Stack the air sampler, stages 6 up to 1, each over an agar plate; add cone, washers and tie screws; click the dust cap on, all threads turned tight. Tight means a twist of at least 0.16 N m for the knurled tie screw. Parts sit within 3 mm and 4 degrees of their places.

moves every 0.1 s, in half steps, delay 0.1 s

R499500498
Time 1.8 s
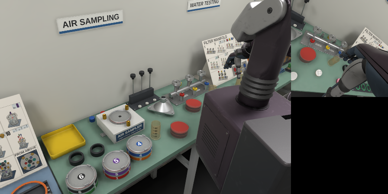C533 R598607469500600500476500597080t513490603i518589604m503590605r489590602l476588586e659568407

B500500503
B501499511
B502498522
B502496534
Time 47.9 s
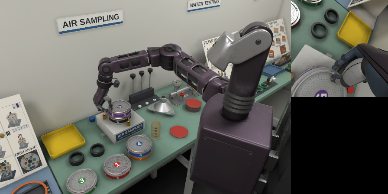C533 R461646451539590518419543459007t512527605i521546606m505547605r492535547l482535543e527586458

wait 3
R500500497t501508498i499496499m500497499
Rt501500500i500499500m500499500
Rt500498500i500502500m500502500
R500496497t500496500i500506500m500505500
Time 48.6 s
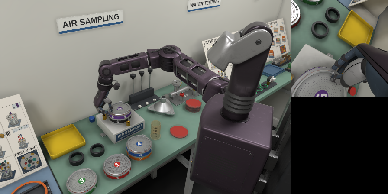C533 R461648450539591517419542459008t512526605i521546606m505547606r492535547l482535543e527587458

R502486499t500492500i500512500m500510500r500500501l500500501
R502474499t501493499i499511499m500508500l500499503
R502466499t501499500i499506499r500499505
R500466497i499501499r500499504l501499504
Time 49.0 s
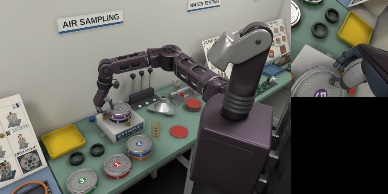C533 R461646451539590518419543459024t512519605i521556606m505556606r492535548l481534544e527586458

R502476496t500503500i500499500l500500503
Rr500500502
Rl500500501
Rr500500502l500500501
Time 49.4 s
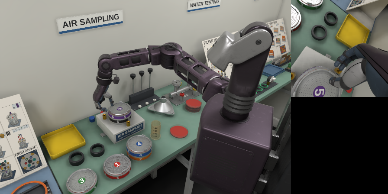C533 R461642450539590518419543459023t513521605i520557605m505557606r492534552l482534548e528584458

Rr500500503l501499502
Rt500499500i500503500r500500502
Rt500487502i500517500m501509501r500500506l501499502
Rt498468498i500534495m500527498r498507525l501498511
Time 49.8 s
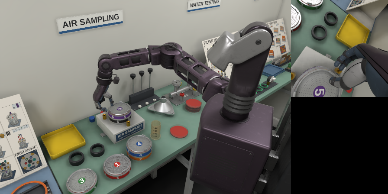C533 R461642450539590518419543459024t513521605i520559606m505557606r492534555l482533550e528584458

Rt500455489i498541490m499541492r495536540l497516533
Rt499462485i497534486m498542485r494568529l493552533
Rt499476486i498520489r499569507l491570510
Rt501490492i499510493m499514492r502543492l494557486
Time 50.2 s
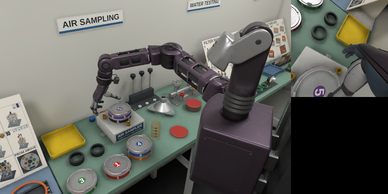C533 R461642450539590518419543459080t512475595i518603595m504602596r486582598l477563589e528584458

Rt501496496r503516492l498527482
Ri500502498m500502499r502505496l500509491
R502488499500498503500t501506505i500488509m500488509r501489509l503490509
R503468497498498504500t500511508r500489509l503490510e510482502
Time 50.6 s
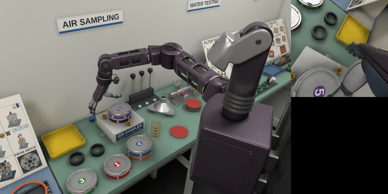C533 R461642450539590518419543459080t512469590i518609590m503610592r489610588l474604571e528584458

R514452498497498505500t500511508i500488509m500487509r500488509l502493507e523476509
R531448497497498505500t500508505i500494504m500494504r500494504l500497502e541474517
R553462497497496508500i500496502m500496502r500496502e563482530
R574478494495496510500t500504502e586490539
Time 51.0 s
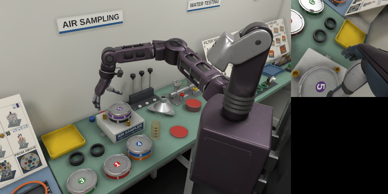C533 R465633450535592517418539457080t513481599i518596601m504596602r490597599l477593582e532580460

R598498495494496511500t500499499i500497501m500498500e607502545
R620512495493494514500t500494497i501500500m500499500e634514546
R634522496492494515500t500499500i500501500m500501500
R642524494492494515500t500504501i500499500m500499500
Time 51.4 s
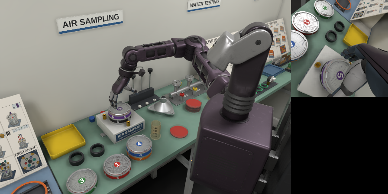C533 R485634450526596514417530453080t513479598i518594602m504594602r489595599l477592582e552580468

R642526494490494513500t500510504i500495502m500498501
R641526492490492513500t500502501i500499500m500501500
R639526493490492513500t500502500i500499500m500500501
R638526495490494513500t500498500i500503499m500501500
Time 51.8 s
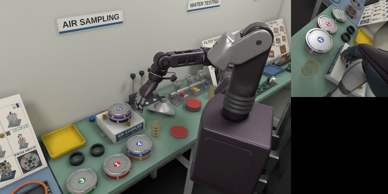C533 R512639448515598509417518447080t513486601i518591602m504594603r489595599l477592582e584590471

R627528494492494512500t500499500
R607530495492494509500e624568430
R584538496494496508500
R565550499494496508500
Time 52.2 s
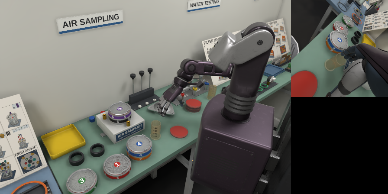C533 R535644447506600504418507443080t513485601i518594601m504595603r489595599l477592582e613604459

R547564499494496508500
R531578500494496508500e536524462
R518578500494496505500e520516477
R507566499495496504500e506508492
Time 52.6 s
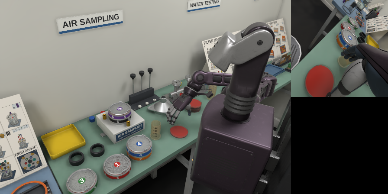C533 R544657447500600500419500441080t513485601i518594601m504595603r489595599l477592582e625611449

R500546500e502504499
hold
hold
hold
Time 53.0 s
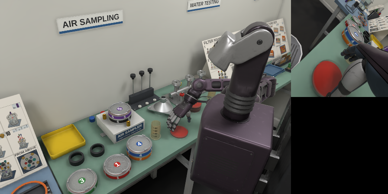C533 R544665447498600498420498440080t513485601i518594601m504595603r489595599l477592582e625613448

R499500498
hold
R499512498
R496532498501502502500e497484508
R496544498e490474516
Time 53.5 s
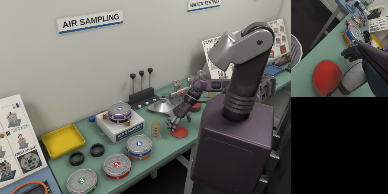C533 R544667447498600498420498440080t513485601i518594601m504595603r489595599l477592582e625613448

R496542498e486472520
R496528498e489482515
R499514498
hold
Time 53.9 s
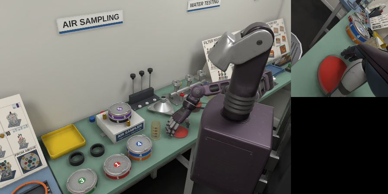C533 R544674447498600499420497441080t513485601i518594601m504595603r489595599l477592582e623608451

hold
Rt500511504i500489504m500488503r500488503l500490506
Rt500512504i500488504
Ri500490503m500489502l500491505
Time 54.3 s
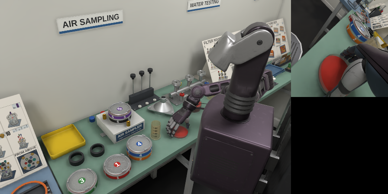C533 R544674447498600499419497441080t513489603i518589604m504589604r489589601l476587586e623608451

Rt500497498i500496501m500499500r500493500l500495503
Rt500502500i500495501m500499500
Rt500508502i500493502m500498501r500497500
Rt500513503m500497500
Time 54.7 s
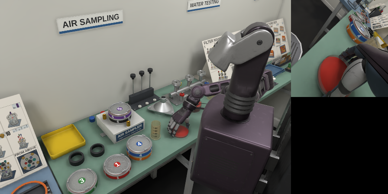C533 R544674447498600499419497441080t513488602i518584605m504586605r489581602l476581590e623608451

Rm500497500
Ri499494501
Rt499509502i499493501
Rm500496501
hold
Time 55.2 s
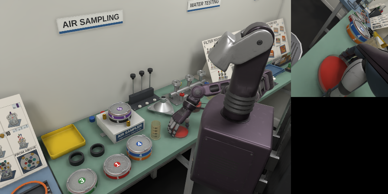C533 R544674447498600499419497441080t513490603i518585605m503586605r489582602l476580590e623608451

hold
hold
hold
R496500498
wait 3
R499486498e500492500
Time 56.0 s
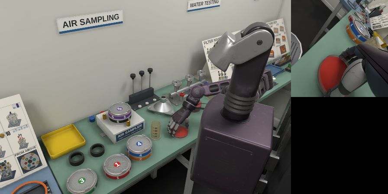C533 R543674447498600499419497441080t513490603i518585605m503585606r489582602l476580590e622608452

R499468498500502500500e509484495
R496442498500508500500e514486488
R493422498500514500500e518496482
R484416500500516500500t498510502i500494501m500497500e515498487
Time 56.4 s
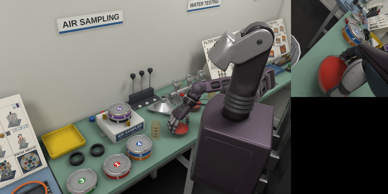C533 R543666447497600499418497443080t513490603i518585605m503585606r489582602l476580590e624606451

R471422504500518500500e497500503
R454434505499518498500
R440444507499518498500
R423458508500518500500
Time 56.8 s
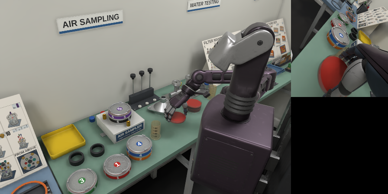C533 R537652448498600499411498454080t512490603i518585605m503586605r489582602l476580590e624605451

R408464510501520502500
R396468511498524501500t500510502
R389468511498526501500
R384470513500526500500
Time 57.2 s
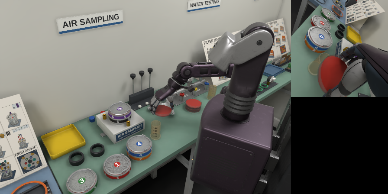C533 R519645450498600499406497467080t512490603i518585605m503586605r489582602l476580590e610601461

R381468512501526502500
R383468514501526502500e389466530
R383468514501526502500e389462521
R385470514501526502500
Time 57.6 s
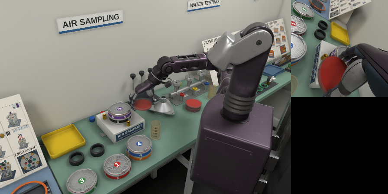C533 R496639453498600499401498484080t512490603i518585605m503586605r489582602l476580590e588595470

R391478512501526502500
R408492510501522502500
R428508509501516502500
R457526505500512500500
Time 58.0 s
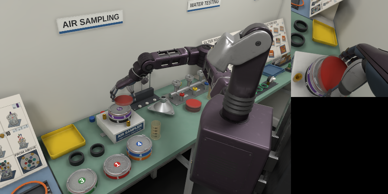C533 R476635456497600500400497499080t512490603i518585605m503586605r489582602l476580590e568590472

R479534503500510500500t501510502i499494501
R494526500
R500510500501502502500
hold
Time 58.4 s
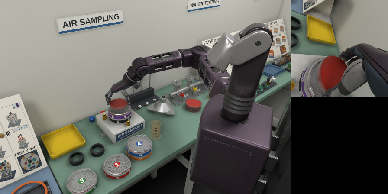C533 R472641456498600500400498505080t513491603i518585605m503586605r489582602l476580590e561591471

hold
hold
Rt498510502r501497501
hold
R502498496
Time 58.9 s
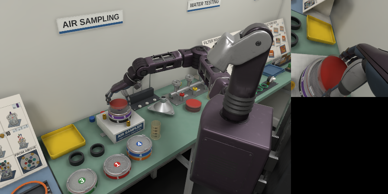C533 R472641456497600500400497505080t513491603i518585605m503586605r489582602l476580590e562591471

Rr501499500
hold
hold
R502512496506500500500
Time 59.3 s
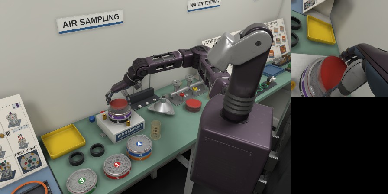C533 R472641456497600500400497505080t512491603i518585605m503586605r490582602l476580590e562591471

R503524495508500501500
R503530495
R502524496503500500500
R500516497
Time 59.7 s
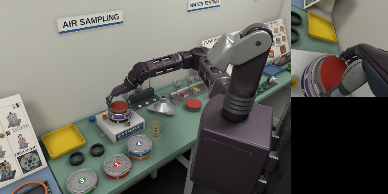C533 R473645456497600504400497505080t512491603i518585605m503586605r490582602l476580590e562592471

hold
hold
Rt501508502i500496501r500498500
Rt500502500i500499500m500499500r500499500
Rt500499500i500501500m500501500r500501500l500501500
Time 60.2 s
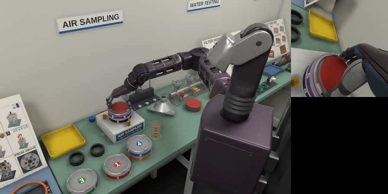C533 R473646456497600504400497505080t512490603i518585605m503586605r490582602l476580590e561593471

R502500499t500497499i500503500m500504500r500503500l500503499
R500490497t500496499m500506499r500506500l500505498
R500478497t501492496i500512495m500511495r500513497l500512492
R499466498t500495497i500508496m500508496
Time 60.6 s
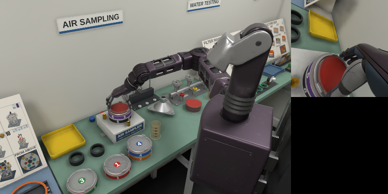C533 R473645456497600504400497505080t512486602i518588604m503591605r490587602l476583588e562593471

R500464497t500498498m500504498l500508494
R500476497t501501500i500500499
Rt502501501m500499501l499505496
Rl499503498
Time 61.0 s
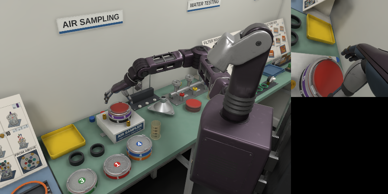C533 R473640456497600504400497505080t513483600i518595601m503597602r490596599l477591584e562591471

Rl499503498
Rt499501500
Ri500500501l500502499
Rt499502501i501499502m501499501r500492501l500499500
Rt499503502i501496503m501497502r500467500l501482508
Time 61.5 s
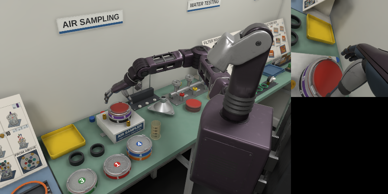C533 R473640456497600504400497505080t514484600i518595601m503596602r490596599l476594582e562591471

Rt499505503i502494503m502495502r501443480l504454502
Rt500505502m501495502r502449459l506443479
Rr502473461l504461462
Rr501494479l502485467
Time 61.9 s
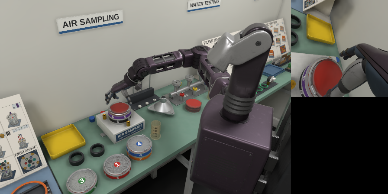C533 R473640456497600504400497505080t513488603i520590604m505591604r490540581l480547584e562591471

Rl500499484
Rr500500495l501500495
R500492497500500497500t500517501i500488501m500488500e496488498
R500478494500498494500
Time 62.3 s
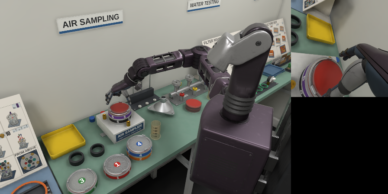C533 R473640456497600504400497505080t513490603i520590604m505590605r492534559l482532551e562591471

R503472485501496492500t500515501i500487500m500488500
R505478469499496490500t500514500i500489500m501488500
R509494452498494486500t500514500i500488500m501488500
R515508437497494481500t500514500i500488500m500488500
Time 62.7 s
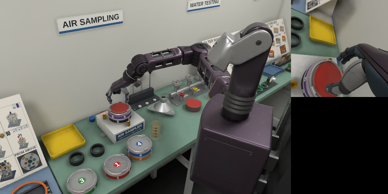C533 R473636453502600504400502503053t513508605i520573605m505575605r492534556l482532550e560588471

R519524421499492474500t500504500i500488500m500488500
R524538403500490469500t500502500i500495500m500492500
R527548390498488464500t500502500i500495500m500495500e431490481
R526554386498488464500t500502500i500498500m500499500e418494473
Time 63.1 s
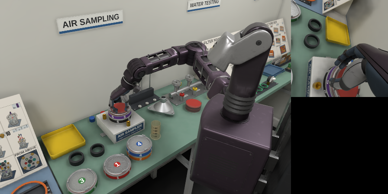C533 R477640439517598503402517498028t513519605i520559605m505560605r492534556l482532550e552586469

R522550400500490469500t500507499i500496499m500497499r500500498l500501499
R520548419501492473500t500502500i500499500m500498500r500500499
R514542446500494479500t500505499i500497499m500496499
R508538469500496487500t500498500i500500501m500500501r500500501l500500501
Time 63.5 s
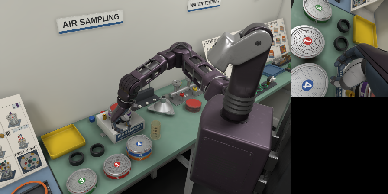C533 R482650420538592505408538491020t513524604i520556605m505557605r492534555l482533550e537586464

R502528487499498493500
R500514494i500501500
hold
hold
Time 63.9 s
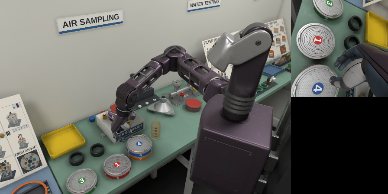C533 R484656416544590505411544489021t513522604i520556606m505557606r492534555l482533550e533589462

hold
R500522500
R501542502
R501550502
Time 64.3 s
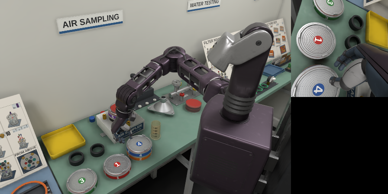C533 R484658416544590505411544489022t513522604i520556605m505557606r492534555l482533550e532589462

R500538500501500502500
R500522497
R500508497
hold
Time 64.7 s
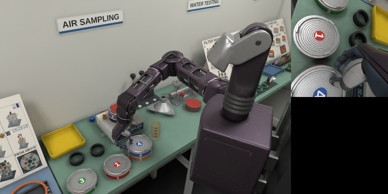C533 R484665416543590506411544489022t513522604i520556605m505557606r492534555l482533550e532594462

Rt500504500i500496500m500494499
hold
Rt500504500i500496500m500494499
Rt500503500i500496500m500495500
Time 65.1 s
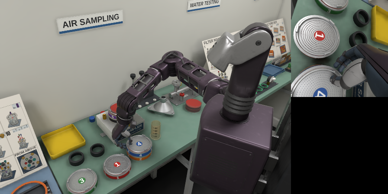C533 R484665416543590506411544489014t513525604i520553605m505552605r492534555l482533550e532594462

Rt500503500i500496500m500496500
Rt500504500i500496500m500496500
Rt500504500i500496500m500501500
Rt499500500i500496500
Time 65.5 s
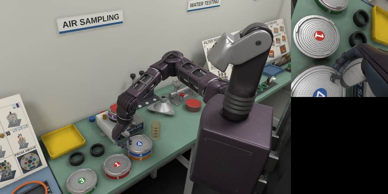C533 R484665416543590506411544489009t513526605i520549605m506548606r492534555l482533550e532594462

Rt500503499i499500500m500498499
Rt500508498i499498499m500495499r500500499l500500499
Rt501513496i499496498m499494498r500500497l500500498
Rt501514496i499495498m499494498l501500498
Rm499494497l501500498
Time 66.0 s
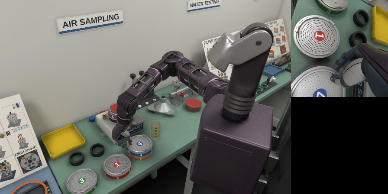C533 R484665416543590506411544489007t513527605i520547605m505548605r492534554l482533549e532594462

Rr500500498l501500498
Rr500500498
Rr500500498l500500498
hold
Rr500500498l500500498
R500492497
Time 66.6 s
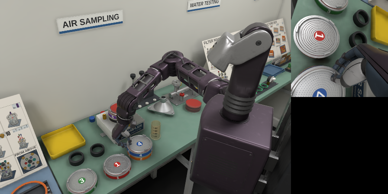C533 R484665416543590506411544489007t512527605i519547605m505548605r492534551l482533546e532594462

R500474497e503480500
R500444497500504500500m500493497r500501498l500501498e510462502
R502412499500510500500e514448501
R498398501500514500500e517436498
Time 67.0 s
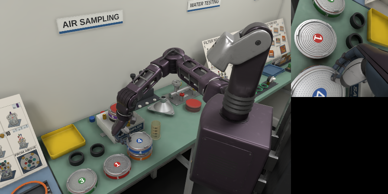C533 R484658416543590505410543490007t513528605i519548605m505548605r492534548l482534544e532591462

R495404507500514500500e516432494
R492420515499512498500e516444494
R485434526499510498500r500501499l500501500e513450491
R479450540502510499500e512460492
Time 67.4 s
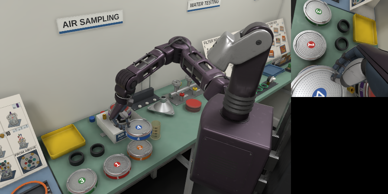C533 R483641418543590500410543498007t513528605i519548605m505548605r492535548l482534543e536579461

R470462554502510499500e510476497
R464474568500512500500e507496502
R454484587500514500500e499498498
R446490599500516500500e489498494
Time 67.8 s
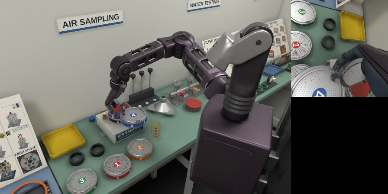C533 R476634430543590497410543505007t513528605i519548605m505548605r492535547l482535543e538574461

R441490606502518499500e478504490
R442494605503518500500e470516489
R449502600503516500500e463524487
R459512578501512502500
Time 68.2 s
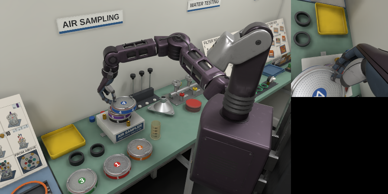C533 R465633451543590492411544516007t513528605i519548605m505548605r492535547l482535543e534575459

R474522549500508500500
R487522522
R497512505502502499500
R500502497
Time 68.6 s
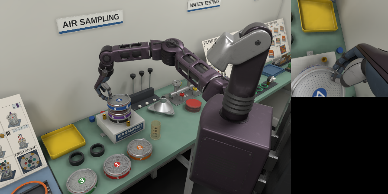C533 R460637461543590489412544520007t513528605i519548605m505548605r492535547l482535543e529580457

hold
hold
R500512497500500503500
R502524499500500506500m499492496r499501500
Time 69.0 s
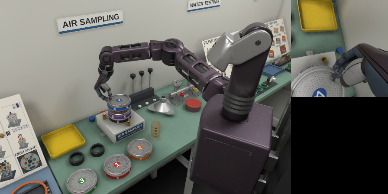C533 R460637460543590490412544520007t513528605i519548605m505548605r492535547l482535543e529580457

R503528497
R503522497
R502514496
hold
